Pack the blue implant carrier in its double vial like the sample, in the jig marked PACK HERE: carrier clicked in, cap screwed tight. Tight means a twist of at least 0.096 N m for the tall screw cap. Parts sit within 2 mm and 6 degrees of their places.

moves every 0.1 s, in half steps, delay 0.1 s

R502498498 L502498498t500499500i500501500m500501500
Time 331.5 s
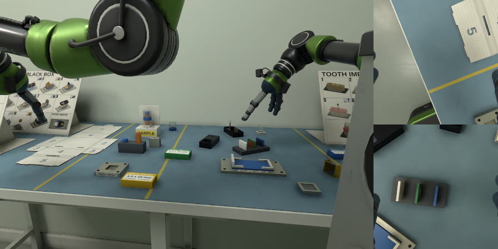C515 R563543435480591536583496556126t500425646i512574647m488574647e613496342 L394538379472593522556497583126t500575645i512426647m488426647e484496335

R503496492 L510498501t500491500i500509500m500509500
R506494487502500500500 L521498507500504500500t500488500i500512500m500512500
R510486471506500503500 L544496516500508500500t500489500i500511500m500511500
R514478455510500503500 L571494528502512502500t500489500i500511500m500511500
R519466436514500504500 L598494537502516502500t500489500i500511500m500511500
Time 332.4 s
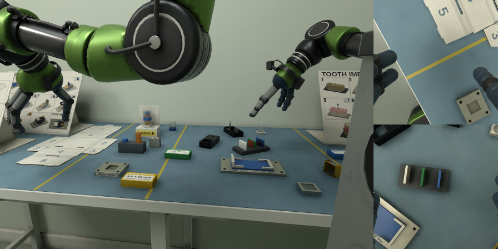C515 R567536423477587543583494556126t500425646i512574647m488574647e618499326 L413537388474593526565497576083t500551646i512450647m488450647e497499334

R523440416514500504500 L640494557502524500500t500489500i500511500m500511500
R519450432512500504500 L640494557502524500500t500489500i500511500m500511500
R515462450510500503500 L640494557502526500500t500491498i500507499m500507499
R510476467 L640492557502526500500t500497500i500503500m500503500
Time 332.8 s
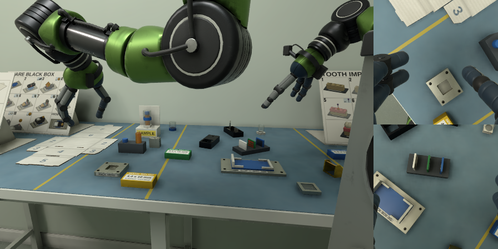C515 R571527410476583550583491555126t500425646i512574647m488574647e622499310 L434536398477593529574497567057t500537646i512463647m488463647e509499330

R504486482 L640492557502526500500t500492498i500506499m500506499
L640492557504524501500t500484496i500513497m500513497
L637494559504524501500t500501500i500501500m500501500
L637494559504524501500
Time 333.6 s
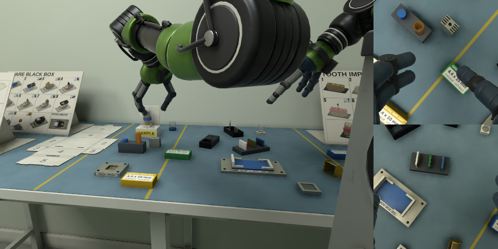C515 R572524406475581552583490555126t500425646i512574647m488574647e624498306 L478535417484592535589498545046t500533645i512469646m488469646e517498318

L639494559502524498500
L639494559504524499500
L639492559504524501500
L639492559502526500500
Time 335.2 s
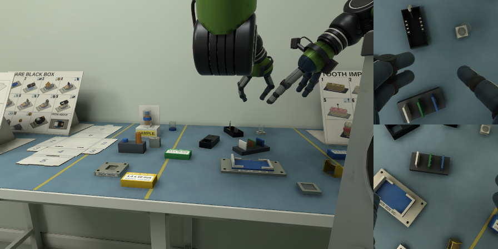C515 R572524406475581552583490555126t500425646i512574647m488574647e624498306 L565531457503591542600500493048t500533645i512468646m488468646e518496354

L577494530502514498500
L548494519
L523496509500504498500
hold
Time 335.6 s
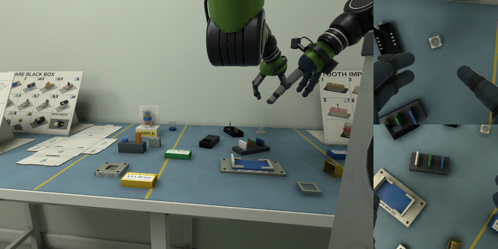C515 R572524406475581552583490555126t500425646i512574647m488574647e624498306 L579531463506591542599500485048t500533645i512468646m488468646e524492364

hold
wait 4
R501498496 L499498496
hold
hold
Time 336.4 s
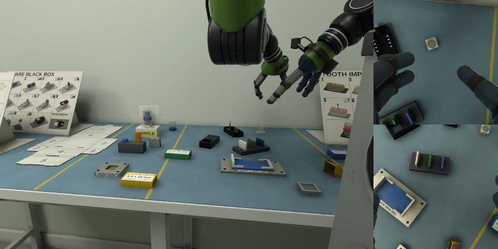C515 R572524406475581552583490555126t500425646i512574647m488574647e624498306 L580531464507591542599500484048t500533645i512468646m488468646e525492365

hold
hold
R498506498 L498504498
R498520498e500518502 L498518498e500518502
R498538498e500536502 L498536498e500536502
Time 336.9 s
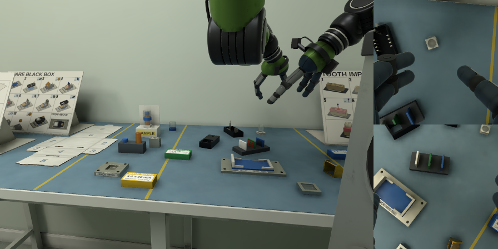C515 R572524405475581552583490555126t500425646i512574647m488574647e624498305 L580531464507591542599500484048t500533645i512468646m488468646e525492364

R498550498e500552502 L500550498e500550502
R500552498e500556502 L500552498e502556502
R500542498e499550504 L500544498e502548502
R500526498e499534504 Le502532502
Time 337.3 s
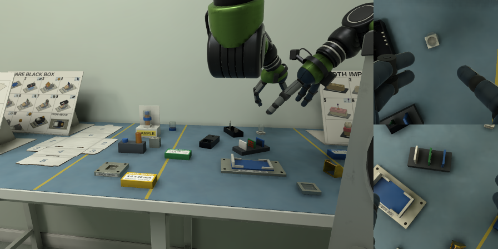C515 R572532405475581552583490555126t500425646i512574647m488574647e624505305 L580538464507591542599500484048t500533645i512468646m488468646e525498364

hold
hold
hold
L500500500
L501506510
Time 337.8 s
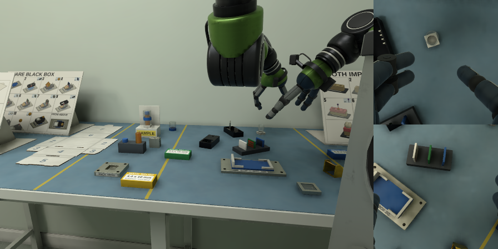C515 R572534405475581552583490555126t500425646i512574647m488574647e624509305 L580541464507591542599500484048t500533645i512468646m488468646e525502364

L501512522
L502524545498500502500
L504536561
L503546567
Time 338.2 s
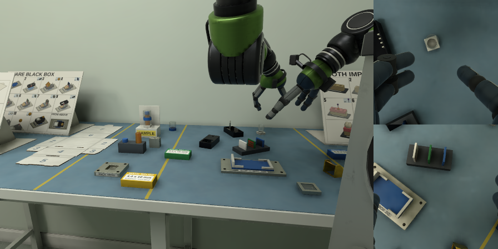C515 R572534405475581552583490555126t500425646i512574647m488574647e624509305 L580543467507591541599500484048t500533645i512468646m488468646e526501367

L502552561498500500500
L501544540
L501532522
L499518506500500500500
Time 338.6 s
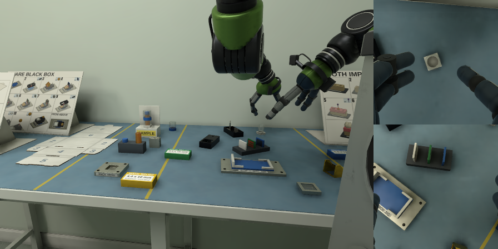C515 R572534406475581552583490555126t500425646i512574647m488574647e624509305 L581550477506591540599500484048t500533645i512468646m488468646e528496377

L500508500
hold
hold
hold
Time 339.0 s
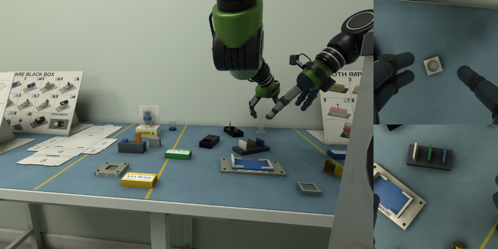C515 R572534405475581552583490555126t500425646i512574647m488574647e624509305 L581553478506592540599500484048t500533645i512468646m488468646e529495378

hold
L498508498t500495500i500505500m500505500
L498518498500498500500
L497536496t500495500
L498550498t500499500i500501500m500501500
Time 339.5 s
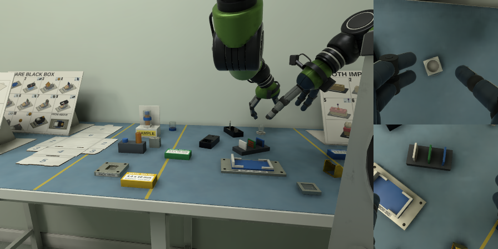C515 R572534405475581552583490555126t500425646i512574647m488574647e624509305 L581554478506592540599500485042t500530645i512471646m488471646e529495378

L499558496t500495499i500503500m500503500
L498556498t500499500i500501500m500501500
L498546498t500496499i500503499m500503499
L498534498t500499500i500501500m500501500
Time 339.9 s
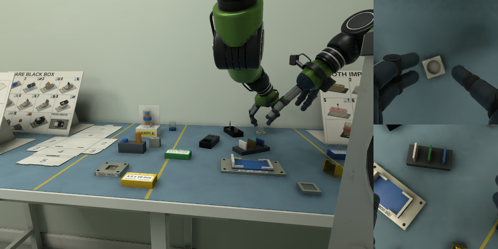C515 R572534405475581552583490555126t500425646i512574647m488574647e624509305 L581563478506592540599500485035t500526645i512474646m488474646e529494379

L498520498t500496499i500503499m500503499
L499510496t500497501i500504501m500504501
Lt500497501
Lt500497501i500503501m500503501
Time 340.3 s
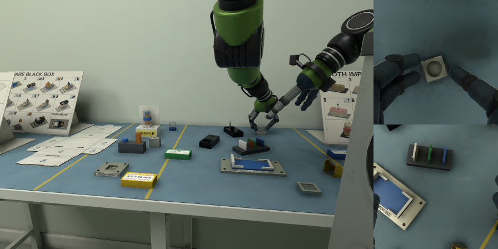C515 R572534405475581552583490555126t500425646i512574647m488574647e624509305 L581567478506592540599500485029t500523645i512477646m488477646e530493380

L500500498t500495500i500505500m500505500
Lt500495500i500505500m500505500
Lt500495500i500505500m500505500
Lt500499500i500501500m500501500
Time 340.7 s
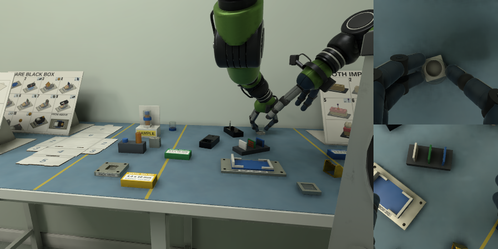C515 R572534405475581552583490555126t500425646i512574647m488574647e624509305 L581567478506592540599500485021t500519646i512481647m488481647e530493380

L498498498t500496498i500503498m500503498
L498492498t500493497i500506498m500505498
L498482498t500491496i500507497m500507497
L498464498i500507498
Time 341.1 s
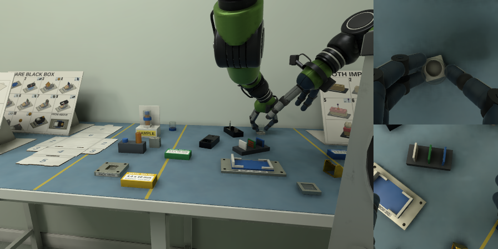C515 R572534405475581552583490555126t500425646i512574647m488574647e624509305 L581567478506592540599500485019t500518645i512481647m488482646e530493380

L498448498m500507498
L493436493500498500500
L482432487500494500500t500493498
L461442473500490500500
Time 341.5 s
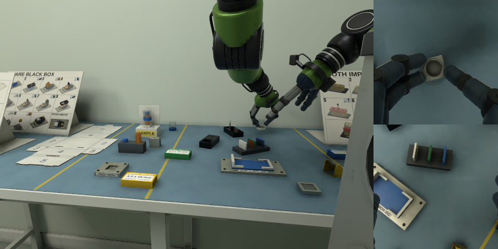C515 R572534405475581552583490555126t500425646i512574647m488574647e624509305 L580561478506592540599500485018t500517645i512481647m488482646e529494378

L437456459500484500500
L411472442500478500500
L390486431500472500500
L379494421500468500500
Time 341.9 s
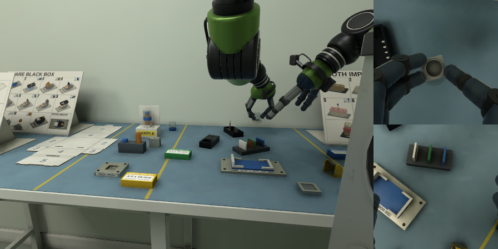C515 R572534405475581552583490555126t500425646i512574647m488574647e624509305 L572553472503591540600500493019t500518645i512482647m488482646e524500370

L374498418500466500500
L374498416500466500500
L374498416500466502500
L374498416500466502500
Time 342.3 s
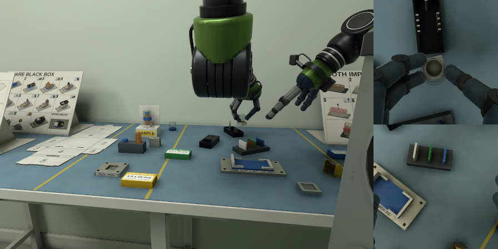C515 R572534405475581552583490555126t500425646i512574647m488574647e624509305 L553552460497592540599499510019t500518645i512482647m488482646e516507352

L374500418500466502500
L374500418500466500500
L374500418500468500500
L374498416500466500500
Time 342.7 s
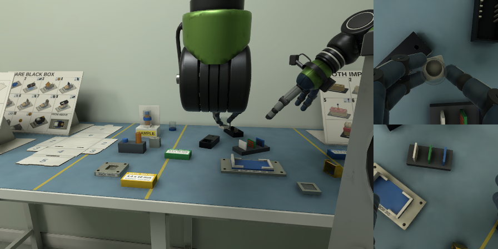C515 R572534405475581552583490555126t500425646i512574647m488574647e624509305 L533552447489592539596499528019t500518645i512482647m488482646e511510335

L374498416500466502500
L376498417500466502500
L376500419500466502500
L374500418500466502500
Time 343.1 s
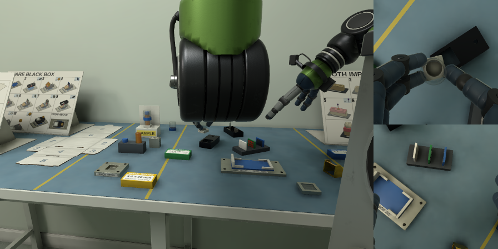C515 R572534405475581552583490555126t500425646i512574647m488574647e624509306 L513552434483592536589499545019t500518645i512482647m488482646e510509320

L374500418500466502500
L374498418500466502500
L374498418498466502500
L374498418498466502500
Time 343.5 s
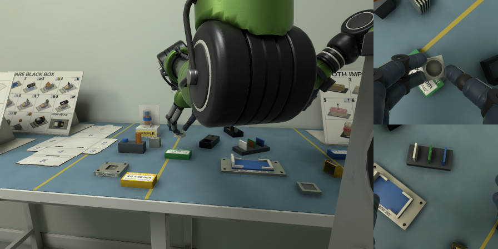C515 R572534405475581552583490555126t500425646i512574647m488574647e624509306 L493552421477592532580499560019t500518645i512482647m488482646e516507309

L374500418498468502500
L374500418500466502500
L374502418500466502500
L377504421500468502500
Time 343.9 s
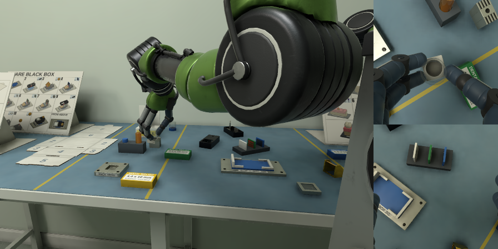C515 R572534405475581552583490555126t500425646i512574647m488574647e624509306 L473552408472592527568499574019t500518645i512482647m488482646e525506308

L385508428500470502500
L405518441498476502500
L427528454498480502500
L453538472
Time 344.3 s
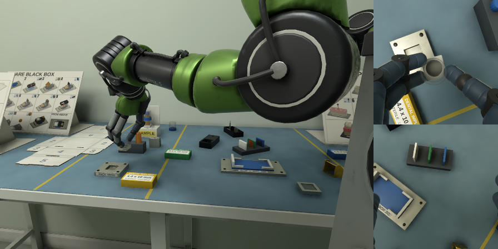C515 R572534405475581552583490555126t500425646i512574647m488574647e624509306 L455553396467592522555499584019t500518645i512482647m488482646e530506313

L476542483
L491536493
L497528496
L500516498
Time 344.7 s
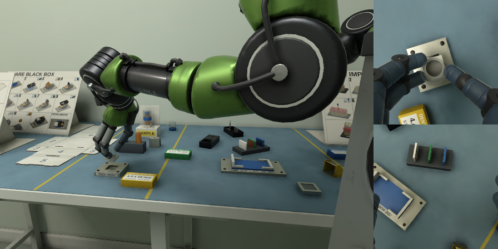C515 R572534405475581552583490555126t500425646i512574647m488574647e624509306 L450559392466592520550500586019t500518645i512482647m488482646e530507316

hold
hold
hold
L500500498
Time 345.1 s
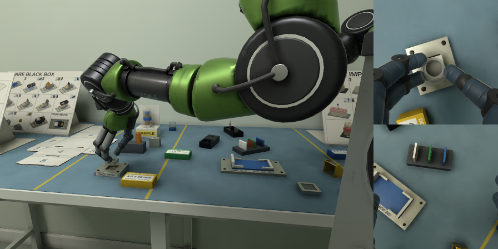C515 R572534405475581552583490555126t500425646i512574647m488574647e624509306 L450562392466592520550500586019t500518645i512482647m488482646e530507316

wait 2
L500502500500498500500
L500506500498498500500
L500510500496498499500
L500514500494498499500
L500518500
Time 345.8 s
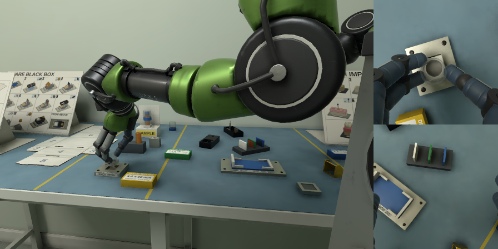C515 R572534405475581552583490555126t500425646i512574647m488574647e624509306 L449563392466592519549501587019t500518645i512482647m488482646e530507316

L500520500496498499500
L500520500
L500516498i500508497
L500510498
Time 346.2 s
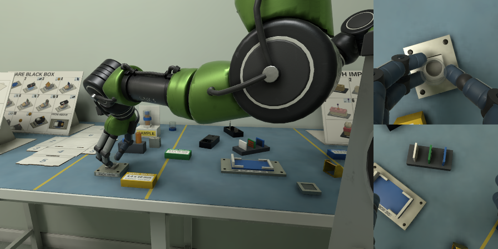C515 R572534405475581552583490555126t500425646i512574647m488574647e624509306 L449566392466593516549503587019t500518645i512482647m488482646e528507316

hold
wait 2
L500500498t500496499i500504499m500503499
L500498498t500501500i500501500m500501500
L500492498t500502500i500499500m500498500
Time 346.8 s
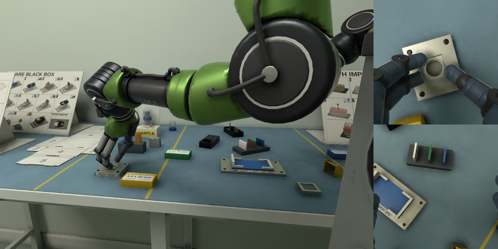C515 R572534405475581552583490555126t500425646i512574647m488574647e624509306 L449567392466593516548503587019t500518645i512482646m488482646e528507316

L500484498t500503500i500497500m500497500
L502468500t500503500i500496500m500496500
L501452504t500499500i500499500m500499500
L506442517498500498500t500505500i500495500m500495500
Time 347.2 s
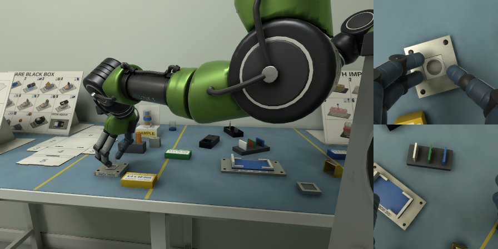C515 R572534405475581552583490555126t500425646i512574647m488574647e624509306 L449564392466593516549503587026t500522645i512478647m488479647e528507316

L510440534497500494500t500505500
L518446563494500485500m500496500
L526454590493500479500t500503500
L531462611489500476500m500499500
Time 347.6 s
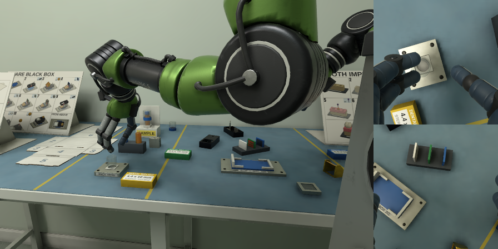C515 R572534405475581552583490555126t500425646i512574647m488574647e624509306 L452554400471595513549502587034t500526645i512474647m488475647e522509319

L534468622489500474500
L534474620489498474500
L533480611489498474500
L530490591491500479500
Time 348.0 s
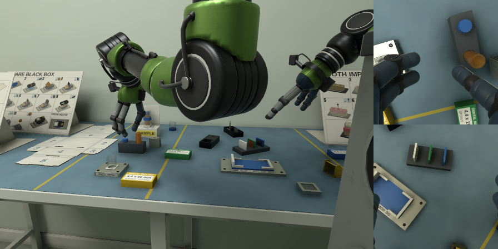C515 R572534405475581552583490555126t500425646i512574647m488574647e624509306 L456551417483598508548501588036t500527645i512474647m488474647e511510328

L523498570494500483500
L514506542
L507508521
L505506509
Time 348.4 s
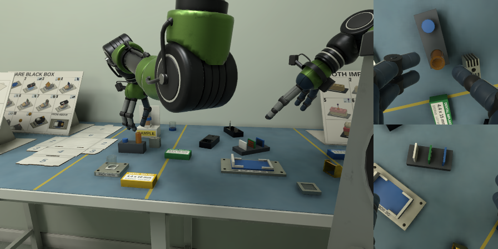C515 R572534406475581552583490555126t500425646i512574647m488574647e624509305 L459551428492600504548500588036t500527645i512474647m488474647e504509339

hold
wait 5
L503498496
hold
hold
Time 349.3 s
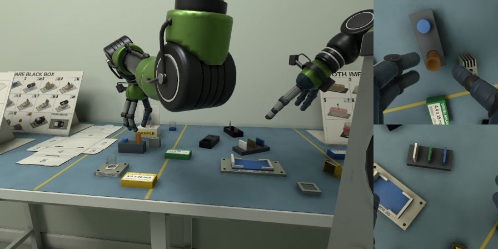C515 R572534405475581552583490555126t500425646i512574647m488574647e624509305 L460551429492600505548500588036t500527645i512474647m488474647e503509340

hold
L500502498t500496500i500504500m500504500
L501508496i500505500m500505500
L501516496498500498500t500496500m500504500
L501524496t500497499m500503499
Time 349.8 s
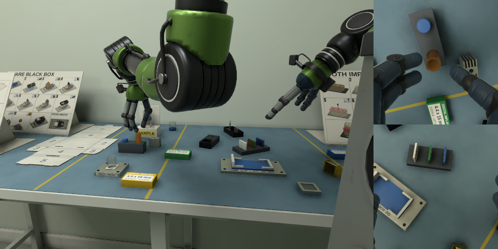C515 R572534405475581552583490555126t500425646i512574647m488574647e624509305 L460552429492600505548500588029t500524645i512478647m488478647e503509340

L501526496t500499500m500501500
L501526496t500498499i500502499m500502499
L503520496t500498501i500503500m500502501
L502512498t500497500i500505500m500504500
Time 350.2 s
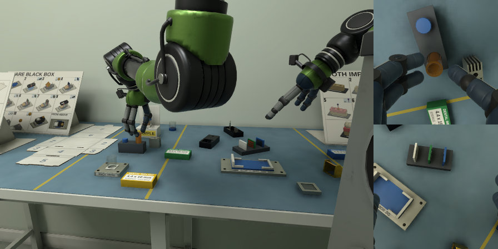C515 R572534405475581552583490555126t500425646i512574647m488574647e624509305 L460557429493600504548500588025t500522645i512480646m488480646e503509340

Lt500497501
Lt500496500i500504500m500505500
Lt500496500i500505500m500505500
Lt500495500
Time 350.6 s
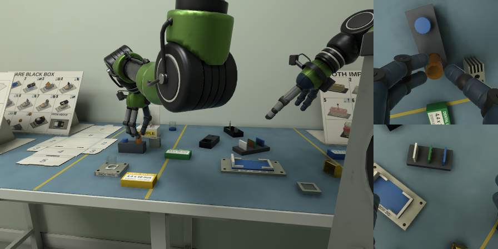C515 R572534405475581552583490555126t500425646i512574647m488574647e624509305 L460558429493600504548500588016t500518645i512484646m488484647e503509340

L500498498t500496500i500505500m500505500
Lt500501500i500499500m500505500
Lt500497499i500503499m500502499
L500492498t500494497i500505498m500503498
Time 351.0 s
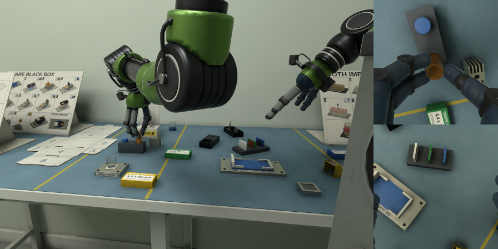C515 R572534405475581552583490555126t500425646i512574647m488574647e624509305 L460558429493600504548500588013t500517646i512486647m488487647e503509340

L500482498t500493497
L500468498m500504498
L501456496i500505498
L498448486
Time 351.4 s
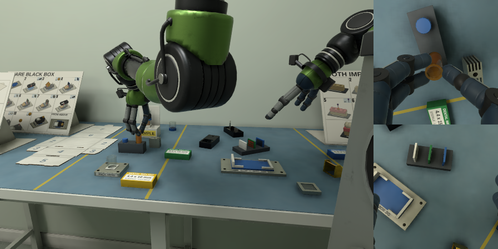C515 R572534405475581552583490555126t500425646i512574647m488574647e624509305 L460555429493600504548500588011t500515645i512487647m488487646e503509340

L492446471
L483454443
L473466416
L465480388
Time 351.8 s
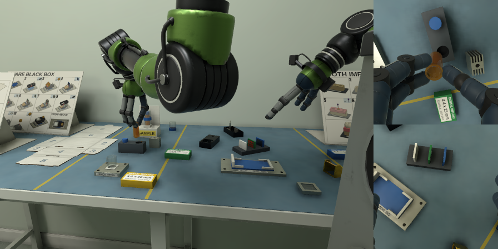C515 R572534406475581552583490555126t500425646i512574647m488574647e624509305 L458547424493600504548500588011t500515645i512487646m488487646e504509339

L461490372
L461498372t500494498i500506498m500506498
L463502382t500493498
L469508403t500492498i500507498m500507498
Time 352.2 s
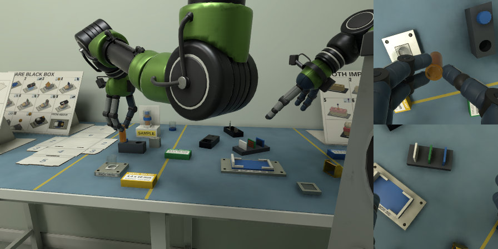C515 R572534405475581552583490555126t500425646i512574647m488574647e624509305 L452546405493600505548499588011t500515645i512487646m488487646e509510331

L478514426
L486516452
L494516473
hold
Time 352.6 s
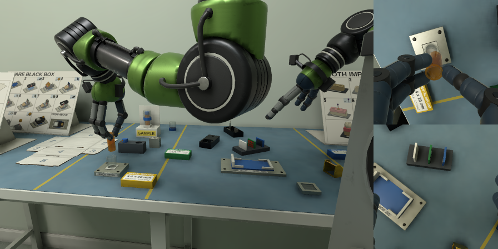C515 R572534405475581552583490555126t500425646i512574647m488574647e624509306 L449548393493600504548500588010t500515645i512487647m488487647e513510327

L499506494
hold
hold
hold
L502500498
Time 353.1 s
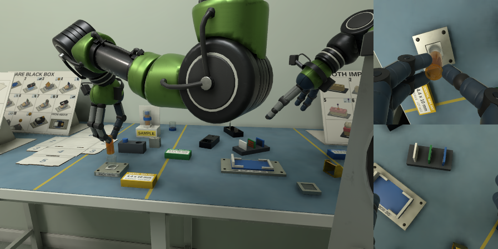C515 R572534405475581552583490555126t500425646i512574647m488574647e624509306 L448549392493600504548500588010t500515645i512487647m488487647e514510327

L502504498498502502500
L502508498
L502514498496500503500
L502524498496500501500
L502534498
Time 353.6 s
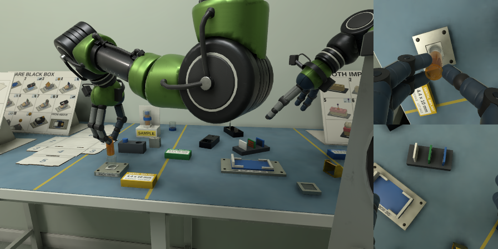C515 R572534405475581552583490555126t500425646i512574647m488574647e624509306 L449550392492600503549501587010t500515645i512487647m488487647e514510327

L502544498
L502550498
L502542498
L500528498
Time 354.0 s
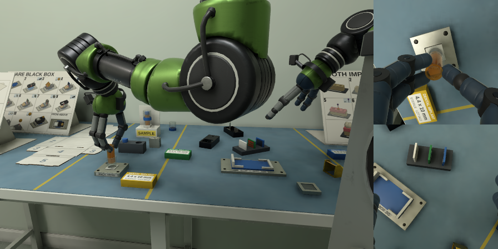C515 R572534405475581552583490555126t500425646i512574647m488574647e624509306 L449557392492600501549503587010t500515645i512487647m488487647e515510327

L500514498
hold
hold
hold
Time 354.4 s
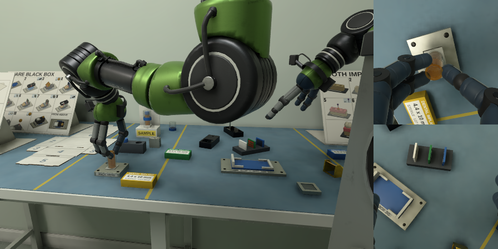C515 R572534405475581552583490555126t500425646i512574647m488574647e624509306 L449560392492600501549503587010t500515645i512487647m488487646e515510326

L500500498t500496499i500503499m500503499
L500496498t500499500i500500501m500500501
L500490498t500501500i500498500m500498500
L500480500t500503500i500497500m500497500
L501468506t500504499i500496499m500496499
